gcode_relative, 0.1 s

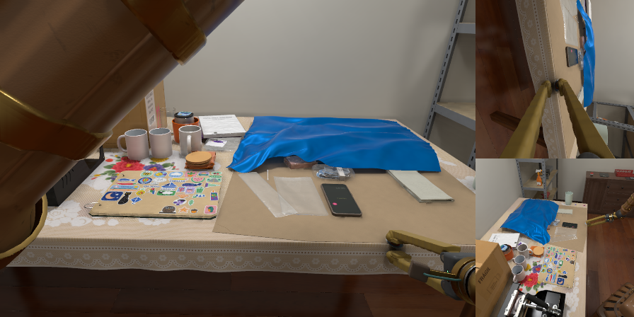R 887 -149 1, 62 63 -47, 33 33 88, 20. Camera 244 -287 462, 64 65 -41, 72 -70 1

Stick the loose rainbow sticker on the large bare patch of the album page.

G91 G1 X1.8 Y0.8 Z-0.2
